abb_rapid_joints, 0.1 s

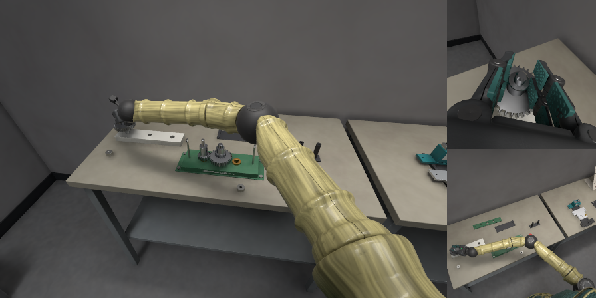R joints 89 5 79 61 44 36 61, 1075 211 120, 79 34 -52, 40 -92 0, 32. Torso joints 643. Base. Head -14 40. Camera 135 -21 651, 74 -19 -65, -25 -97 0
MoveAbsJ [88.7,5.5,79.5,60.8,44.4,36.2,61.3], vmax, fine, tool0;
g_MoveTo 32.4;
Set_torso [643.4];
Set_base [0.0,0.0,0.0];
Set_head [-14.5,40.3];

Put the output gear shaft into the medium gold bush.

MoveAbsJ [91.4,7.0,80.1,63.9,45.7,38.9,61.4], vmax, fine, tool0;
g_MoveTo 0.0;
Set_torso [640.1];
Set_base [-0.1,0.0,0.0];
Set_head [-14.4,40.3];
